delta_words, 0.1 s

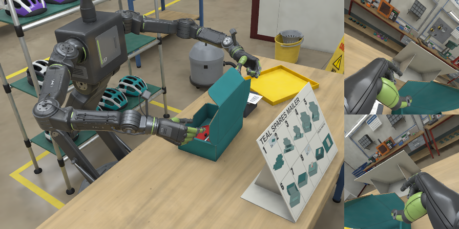R 34 701 980, 74 34 57, 61 0 -79, 33, tips 15 14 124, 15 79 125, 6 44 74, -10 40 66, -21 39 60. L 273 704 1328, -27 34 -90, -96 0 28, 36, tips 15 -12 124, 15 -82 126, 6 -44 74, -10 -40 66, -21 -39 60. Base. Camera 1768, -4 55 83, 100 7 0

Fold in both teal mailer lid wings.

R right 26 down 9 away 9 ccw 1 open 1t500500500m500500500r500500500l500500500 L left 1 down 10 near 33 ccw 2t500500500i500500500m500500500r500500500l500500499 B500500500
